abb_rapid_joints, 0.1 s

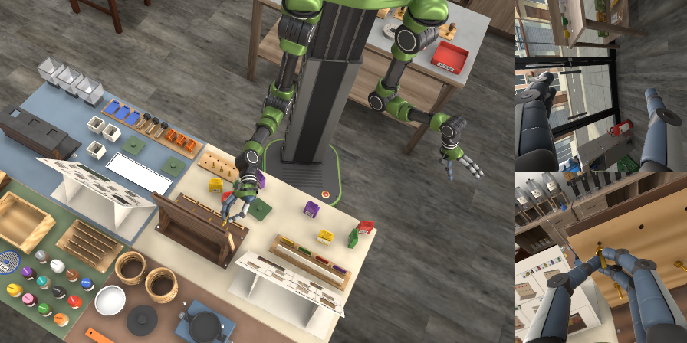R joints 23 4 97 62 -32 52, 679 -440 1077, 80 -52 -30, -59 -77 -23, 0, tips 0 -6 144, 12 10 147, -12 2 144. L joints 40 -6 127 0 -100 0, 443 523 1060, 67 56 -50, -38 -32 -87, 126, tips 0 75 145, 12 -74 147, -12 -74 147. Torso joints 726. Base. Camera 1331 -444 2602, -49 6 -87, -1 100 8
T_ROB_R: MoveAbsJ [22.6,4.3,97.3,61.6,-32.4,52.2], vmax, fine, tool0;
T_ROB_R: g_MoveTo 0.0;
T_ROB_R: Set_thumb [0.0,-6.5,144.4];
T_ROB_R: Set_index [11.5,9.9,147.2];
T_ROB_R: Set_middle [-11.5,1.6,144.4];
T_ROB_L: MoveAbsJ [39.9,-6.1,126.8,0.0,-100.2,-0.1], vmax, fine, tool0;
T_ROB_L: g_MoveTo 126.1;
T_ROB_L: Set_thumb [0.0,75.2,145.4];
T_ROB_L: Set_index [11.5,-74.1,146.5];
T_ROB_L: Set_middle [-11.5,-74.1,146.5];
Set_torso [725.8];
Set_base [0.0,0.0,0.0];

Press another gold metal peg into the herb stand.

T_ROB_R: MoveAbsJ [22.7,4.3,97.3,61.6,-32.5,52.2], vmax, fine, tool0;
T_ROB_R: Set_thumb [0.0,3.9,139.5];
T_ROB_R: Set_index [11.5,-1.6,142.0];
T_ROB_R: Set_middle [-11.5,-2.4,142.7];
T_ROB_L: MoveAbsJ [39.9,-6.1,126.7,0.0,-100.2,-0.1], vmax, fine, tool0;
